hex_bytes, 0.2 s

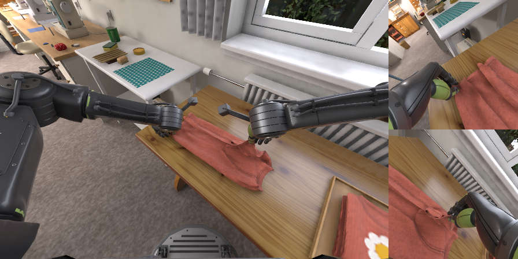R 199 410 313, 5 100 1, 51 -3 86, 0, tips 15 41 125, 22 53 126, 3 48 126, -12 46 122, -28 48 109. L -95 488 417, 17 97 15, 69 -1 -73, 0, tips 16 -39 125, 21 -54 127, 5 -50 126, -13 -47 122, -28 -49 109. Base. Head 0 49. Camera 511, 0 75 66, 100 0 0

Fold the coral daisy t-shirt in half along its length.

82F73A8937BF7AE81EFE8800800800800800800800800800800800800800800800800800800800800800FFF800800800800800800800800800800800800800800800800800800800800
